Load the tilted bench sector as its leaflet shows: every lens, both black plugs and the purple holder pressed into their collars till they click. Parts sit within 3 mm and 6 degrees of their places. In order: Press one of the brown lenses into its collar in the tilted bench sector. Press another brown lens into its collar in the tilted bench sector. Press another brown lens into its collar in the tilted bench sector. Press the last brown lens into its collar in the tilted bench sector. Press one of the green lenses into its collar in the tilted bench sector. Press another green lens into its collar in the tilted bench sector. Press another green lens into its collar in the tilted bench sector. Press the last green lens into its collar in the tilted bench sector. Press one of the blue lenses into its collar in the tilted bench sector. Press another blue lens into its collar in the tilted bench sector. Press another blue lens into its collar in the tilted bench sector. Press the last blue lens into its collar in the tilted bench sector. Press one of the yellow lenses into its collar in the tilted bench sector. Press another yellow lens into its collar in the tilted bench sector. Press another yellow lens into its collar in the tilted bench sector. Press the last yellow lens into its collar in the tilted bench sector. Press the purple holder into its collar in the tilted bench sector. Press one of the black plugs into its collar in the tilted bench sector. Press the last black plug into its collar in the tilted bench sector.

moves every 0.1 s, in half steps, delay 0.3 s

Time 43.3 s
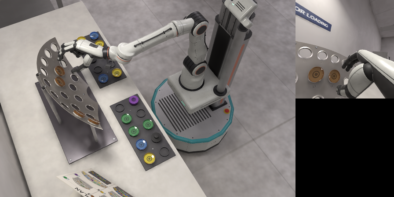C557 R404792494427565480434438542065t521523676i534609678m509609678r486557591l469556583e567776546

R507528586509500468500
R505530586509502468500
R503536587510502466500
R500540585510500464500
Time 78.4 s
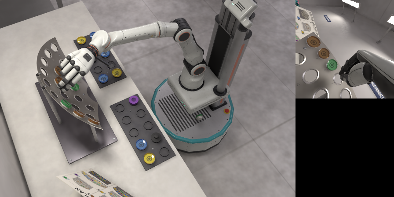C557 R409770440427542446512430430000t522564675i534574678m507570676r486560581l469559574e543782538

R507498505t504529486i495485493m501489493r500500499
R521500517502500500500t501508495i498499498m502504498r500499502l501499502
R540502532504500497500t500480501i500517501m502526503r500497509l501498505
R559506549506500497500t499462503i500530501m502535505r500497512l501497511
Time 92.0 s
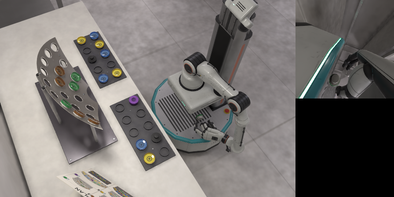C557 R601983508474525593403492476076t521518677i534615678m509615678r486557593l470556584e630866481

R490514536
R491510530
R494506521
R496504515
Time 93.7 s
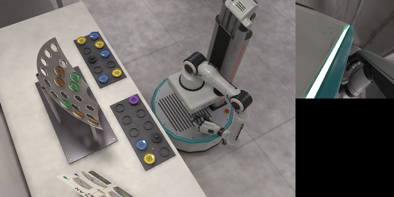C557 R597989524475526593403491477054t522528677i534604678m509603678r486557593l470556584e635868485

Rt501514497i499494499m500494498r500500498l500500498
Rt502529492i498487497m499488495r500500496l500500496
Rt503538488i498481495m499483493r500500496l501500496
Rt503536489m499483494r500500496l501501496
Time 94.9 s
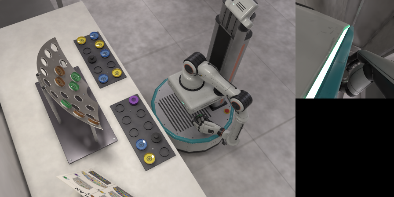C557 R597989524475526593403491477046t522533676i534601678m509599678r486558583l470558575e635868485

R507470481498500498500
R510456464496500499500
R514446449494500499500r500502499
R516444438494500499500
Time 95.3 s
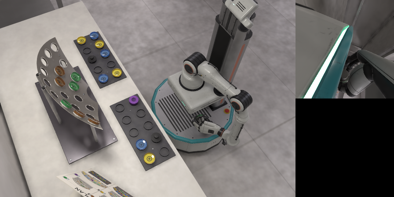C557 R598987523475526593403491477046t522533676i534601678m509599677r486559580l469559572e634864484

R518444430496500499500
R518446426496498499500
R520448426496498499500
R518454430496500501500
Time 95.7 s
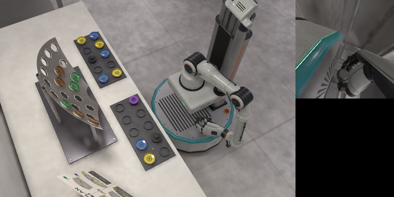C557 R601977513476531592403492478046t522533676i534601678m509599677r486561579l469559572e631855483

R517458434496500501500
R514468449498500498500
R508478464498498498500
R503490483
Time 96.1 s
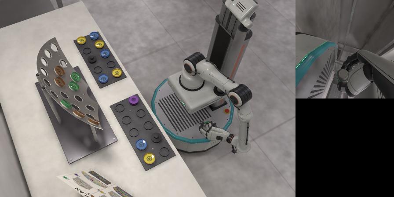C557 R605966496476536590403492478046t522533676i534601678m509599677r486561579l469559572e627847481

hold
hold
hold
R488476492504498497500
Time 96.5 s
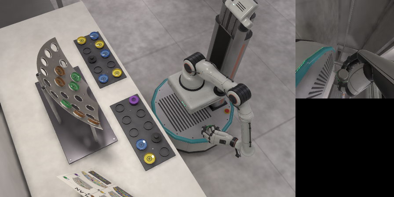C557 R607961488476538589403492478045t522533676i534601678m509599677r486561579l469559572e625844480

R477450482505496495500
R463430472507494493500
R454420469511492492500
R448414470511492492500
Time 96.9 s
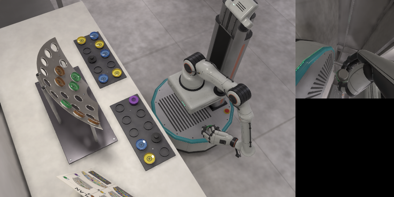C557 R606959487476537590403493477045t522533676i534601678m509599677r486561579l469559572e625843480

R447410475511492492500
R445410477509490492500
R442410480509490494500
R440410484509492494500
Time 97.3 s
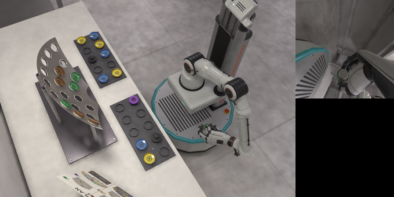C557 R595940480474533591404502472045t522533676i534601678m509599677r486561579l469559572e614824481

R439408486507492495500
R439408488507492495500
R438408492506492497500
R438410496504492497500
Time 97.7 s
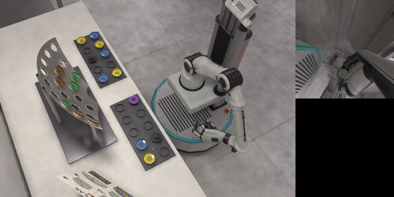C557 R584922476471530591406508467045t522533676i534601678m509599677r486561579l469559572e606812485

R437410499504492497500
R438410503502494498500
R436408507500496498500i496476494m500494497
R439408511496496501500t508533489i495469492m500498500
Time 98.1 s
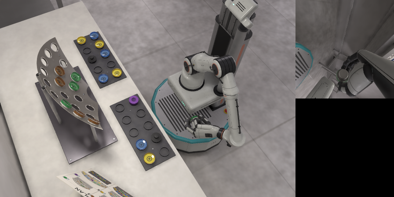C557 R571902474468529590408514463045t522533676i535601678m509598677r486561579l469559572e595798495

R441408512494496501500
R440404514490498502500t509530491i495467492m500498501
R440402516486498502500
R445400520482500503500t509530491i495469492m500494498
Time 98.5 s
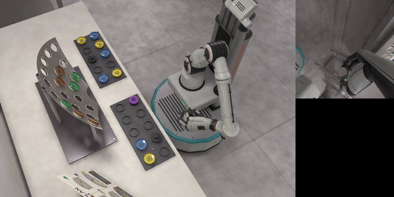C557 R555880475467533588409515460031t518542674i535604678m508584673r486561579l469559572e583784513

R449402521478502504500
R447402521476504504500
R441402522474502504500
R433412522479500506500t509532489m500498499
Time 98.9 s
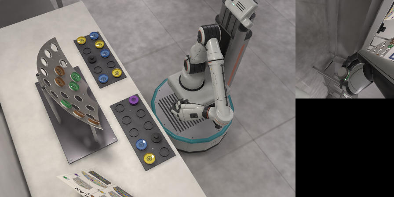C557 R544862478467543584409510459031t519541675i535604679m508582674r486561579l469559572e577778529

R425422523483496509500
R416432521488492510500
R410440520494490511500
R406448518498488513500
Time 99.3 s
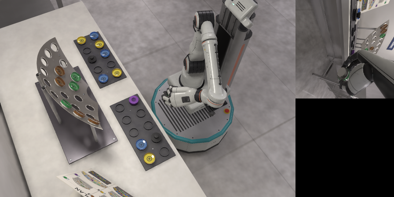C557 R531842483468558575408501460031t520540676i534604679m508580673r486561579l469559572e573775550

R405454514500484512500
R401460513504482511500i496467491m500500499
R400468511506480513500
R398478507510476512500
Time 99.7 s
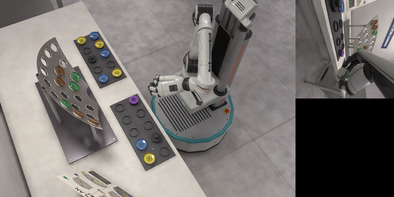C557 R509828487459559569412492454031t521539676i534605679m508579672r486561579l469559572e576776563

R397486504512472510500i496468491m500501501
R394496500514470508500
R396508498513468506500
R400522497513466504500t507533489i496466490m500499500
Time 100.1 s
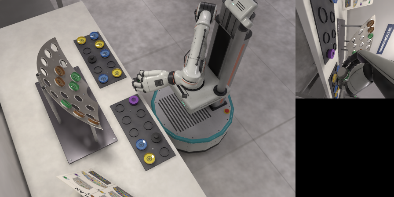C557 R489822489447553567418490443032t521539676i534605679m508580672r486561579l469559572e578777565

R408530496513464502500
R428532496508468501500
R451530498504476499500
R476516500502486500500
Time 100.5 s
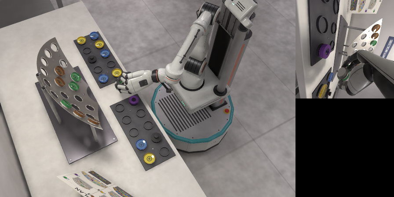C557 R465823488433544560432496427033t521539676i534606679m508580673r486561579l469559572e582777563

hold
R500500498498496500500
R500500500
hold
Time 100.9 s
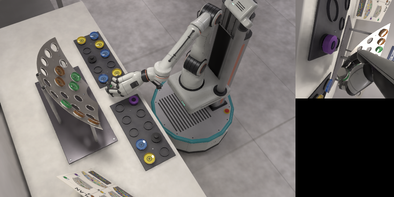C557 R453829487425541551444501417032t521539676i534605679m508580673r486561579l469559572e583777560

R498502502498500498500
R494508503496500487500
R489516506491500473500
R485520509488500468500
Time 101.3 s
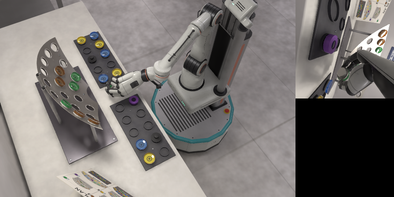C557 R453829487424541550446501416032t521539676i534605679m508580673r486561579l469559572e583777561

R483522509487500470500
R490522504491500483500t508533489m500501500
R498522502
R502514502
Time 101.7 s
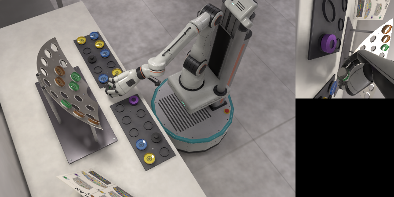C557 R451834488434558547446506416032t521539676i534605679m508580673r486561579l469559572e582776557

hold
hold
hold
R500502502
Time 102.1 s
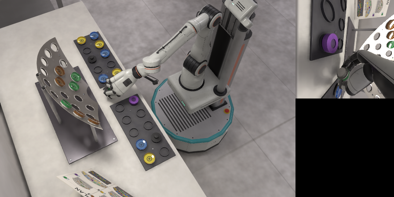C557 R450838488437563545446507416033t522539676i534605679m508581673r486561579l469559572e581776557

R500506500
R500508500
R500508500
R500508502
R500508502
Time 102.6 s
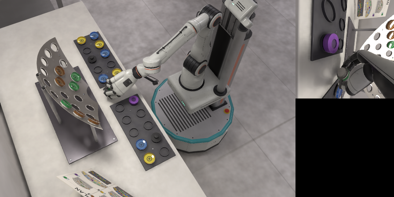C557 R450839488436562545447506416033t522539676i534605679m508581673r486561579l469559572e581776556

R500498502
hold
hold
Rt507532490i496466490
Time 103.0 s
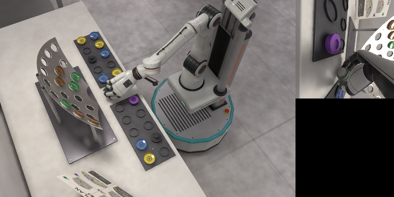C557 R450840488436562545447506416033t521539676i534605679m508581673r486561579l469559572e581776556

hold
hold
R500498502t505523494i496475494
Rt501507499i499493499
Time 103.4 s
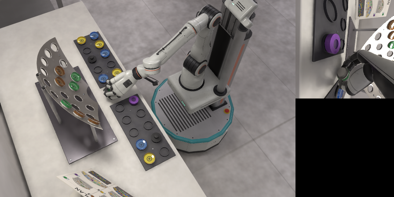C557 R450840488436563545447506416033t522539676i534605679m508581673r486561579l469559572e581776556

Rt500500499i500501500m500501500
Rt500500499i500502500m500502500
Rt500499500i500502500m500503500
Rt500498500i500502500m500503500
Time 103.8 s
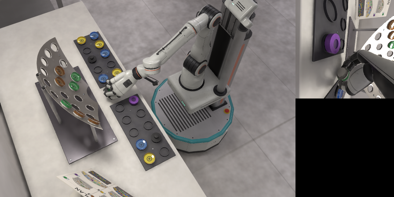C557 R450840488436563545446506416035t522537677i535605679m508581673r486561579l469559572e581776556

Rt500494501i500504500m500510502r500499502l500499502
Rt500489500i499508499m500520504r500496505l500498505
Rt500485500i499511499m501525504r500497509
R500492502t500483500i499513499m501524503r500500506l501498507
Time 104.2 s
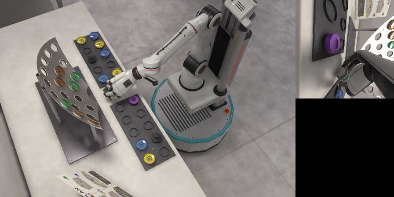C557 R450840488436562545446506416040t522536676i535609679m508584673r486561579l469559572e581776556

R500466500i500508500m501516501r500499504l501500505
R500438500i500502500r500500503l500501504
R502424500i500498500m500503500r500500503l500500502
R500424502i500496500r500500503l500500502
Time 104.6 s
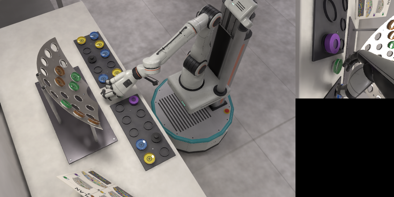C557 R450839488436562545447507416075t522520676i534621678m509611677r486558588l469557578e581776556

R500424502r500500503l501499501
R498428502i500498500r500499502l501499501
R500456500r500499502l501499501
R500486500l501499501
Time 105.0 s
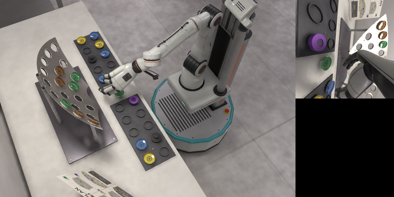C557 R450824488436563545447506416086t522513676i534622678m509619678r486558591l469557583e582776557

hold
R498500502
R502500502t500503500i500497500m500497500
R513508494497500496500t500509500i500492500m500492500
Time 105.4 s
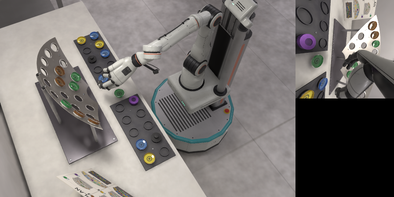C557 R450815488436563545447506416086t522513676i534620678m509620678r486557594l470555584e582776557

R522514488492500489500t500502500i500499500m500499500
R523514490487500482500t500510500i500496500m500496500r500501498l500500499
R519510493481500475500t500501500r499500500l500500501
R515508493479500471500t500504500i500495500m500495500l500500501
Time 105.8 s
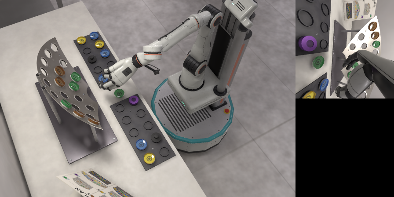C557 R452816487438565544447506416075t522518677i534615678m509614678r486557594l470555584e582776557

R513506494479500471500t500499500i500499500m500499500r500500501
R511508496479502471500t500515498i499493499m500494498r500501497l500501498
R510510496479502471500t500501500i500498500m500498500r500501500l501500500
R508510497479500471500t500506500i500496500m500496500r500500499l500500499
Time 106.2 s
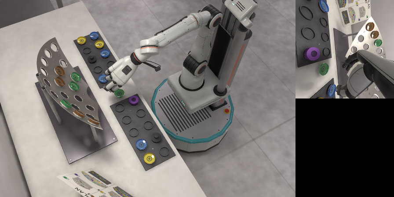C557 R457819484451580535448505415068t522522677i534612678m509611678r486557594l470555585e582776556

R508512499479500473500t500494501i501501500m500501501r500500501l500500501
R506514499479502473500
R504518501479502471500i500501500r500500501
R500522502479502471500
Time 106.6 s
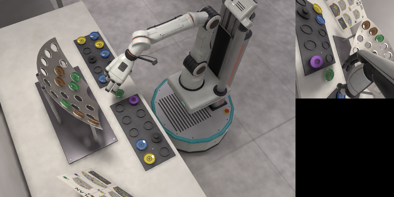C557 R460822482470593521449503414058t522528676i533608678m509608677r486557593l470556584e579776553

R499526504481500473500
R497530505484500478500
R498528502489502486500
R500518502
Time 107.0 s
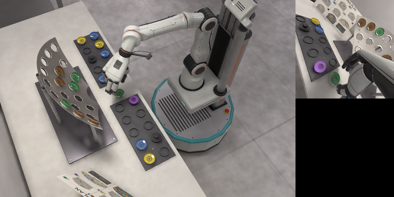C557 R462827481490599506448500414063t522524677i534609678m509609678r486557594l469556585e575775550

hold
R500498502500500500500
hold
hold
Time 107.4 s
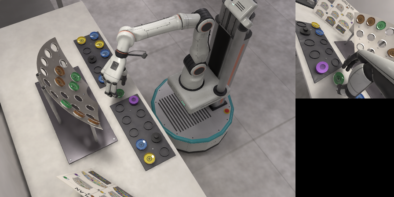C557 R462832481499600500448500414063t522524677i534609678m509609678r486557594l469556585e571775549

R500512500
R502526500t500503500i500497500m500497500
R502532500t500506500i500495500m500495500
R502530502
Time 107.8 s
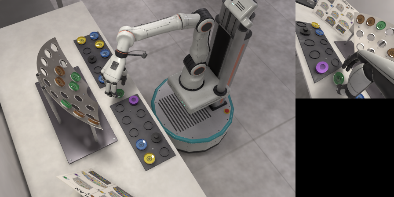C557 R462832481499600500448500414063t522524677i534609678m509609678r486557594l469556585e571775549

R500524502t500505500i500495500m500495500
R500518502t500504500i500496500m500495500
R500508502t499504500i500496500m500495500
Rt500506499m500498500
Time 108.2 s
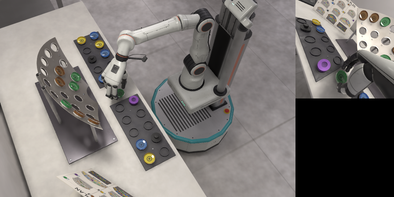C557 R462840481500600500448500414052t522530677i534603678m509603678r486557594l469556585e571775549

Rt501520495i499491498m500492497r500500496l501500497
Rt503534490i498485496m499485494l501501496
Rt503537489i498482496m499483494r500500496
Rt504538489i498481496m499481494r500500496l501501496
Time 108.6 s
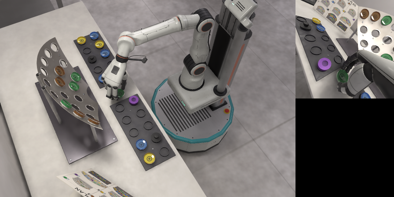C557 R462841481499600500448500414048t521532677i534601678m509601678r486557593l470556584e571775549

Rr500500496
Ri498481495r500501496l501501497
R500496500m500482494r500501496l500501497
R500478500498500502500
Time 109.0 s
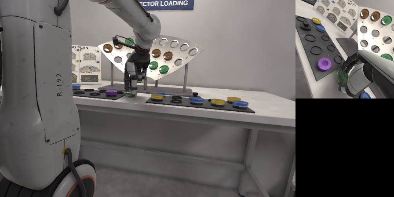C512 R485533435500600500469500595046t521533676i534601678m508600677r486557588l470557579e465468308

R502454501506498499500r500501496l500501497
R501428508514496496500
R502412520522494495500t504538488r499501497l500501497
R501406530528494495500
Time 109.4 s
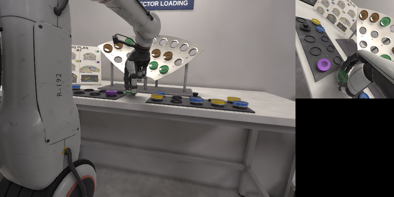C512 R485529436501600502468498595046t521533676i534600678m509600678r486558583l470558575e465468307

R503410537531494494500i497481495r499502498
R501416543532492493500
R503422547535492493500
R503428549535492493500
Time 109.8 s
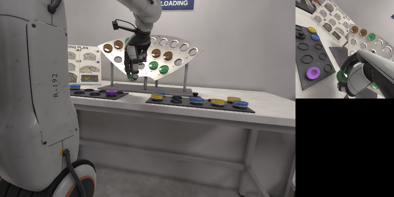C512 R485509443504597522463481591046t521533676i534600678m509600678r486559580l469559572e464468305

R504430548535492493500
R503436549536492494500
R505438554538492492500
R505440556538492492500
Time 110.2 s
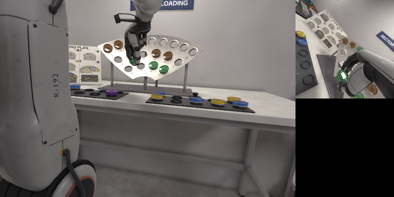C512 R486494453508590542457465583046t521533676i534600678m509600678r485560579l469560572e464468306

R504442561536492494500
R506444565536492494500
R505446569538492492500
R505448575538492492500
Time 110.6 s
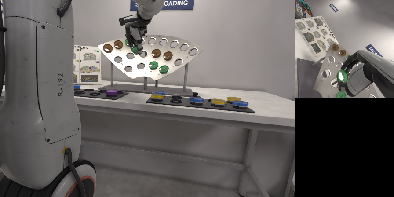C512 R487477469509574567448446566046t521533676i534600678m509600678r485560579l469560572e467468311

R506454580535492493500
R506464586531494494500
R505476585529494496500
R505494566521496497500
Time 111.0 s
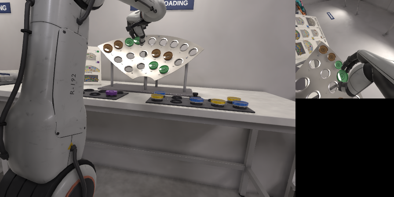C512 R488465486508554584441435548046t521533676i534600678m509600678r485560579l469560572e471469323

R506504546514498499500
R502502523
hold
hold
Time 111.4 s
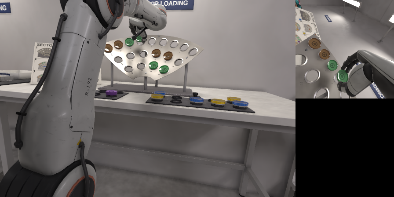C512 R488462500507543590438431538046t521533676i534600678m509600678r485560579l469560572e475473335

hold
R501502506
R501504514
R502508517
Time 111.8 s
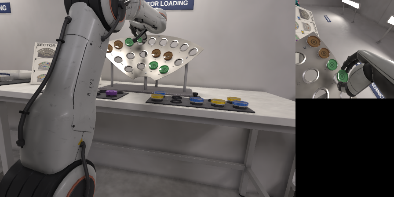C512 R489462502506541591438430536046t521533676i534600678m509600678r485560579l469560572e476474337

R500506516
R501504514
R501502511
R502504510
